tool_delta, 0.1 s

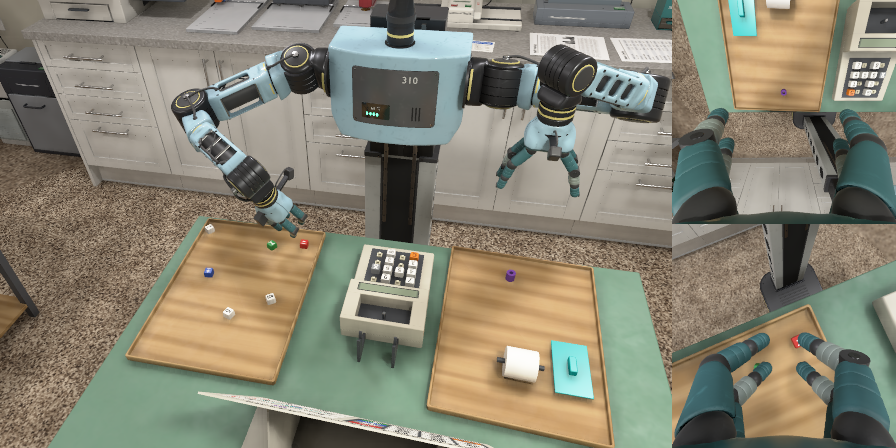R -144 828 956, 27 89 36, 81 -1 -58, 28, tips 19 -22 131, 19 22 131, -19 22 131, -19 -22 131. L 358 609 806, 0 100 0, -97 0 24, 112, tips 19 66 131, 19 -66 131, -19 -66 131, -19 66 131. Base. Camera 909, -2 66 75, 100 4 0

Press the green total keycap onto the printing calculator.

R482466505497501508499t500500501i500500500m500500500r500500500 L500500500500500500500 B500500500
